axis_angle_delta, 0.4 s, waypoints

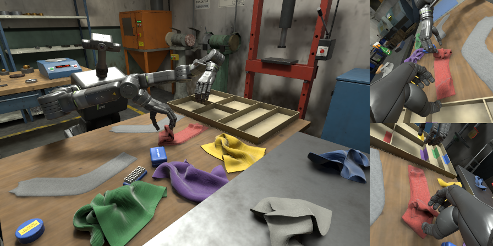R 674 -16 872, 6 8 -100, 54 84 9, 39, tips 15 20 124, 21 74 125, 4 74 125, -13 75 122, -28 76 110. L 671 236 932, 4 -13 -99, -26 96 -14, 44, tips 15 -17 125, 21 -76 125, 4 -77 125, -12 -77 122, -28 -79 109. Base. Camera 1329 -550 1272, -64 65 -42, 72 70 -2

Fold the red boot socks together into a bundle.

right position: -0.3 -1.0 -0.3; rotation: 0.82 -0.47 -0.31 4.4; gripper: 6.2; thumb: 0.0 -1.1 0.0; index: 0.0 1.1 0.0; middle: 0.0 1.1 0.0; ring: 0.0 1.1 0.0; little: 0.1 1.2 0.0
left position: 0.0 0.0 0.0; gripper: 4.4; thumb: 0.0 0.0 0.0; index: 0.0 0.0 0.0; middle: 0.0 0.0 0.0; ring: 0.0 0.0 0.0; little: 0.0 0.0 0.0
base: 0.0 0.0 0.0
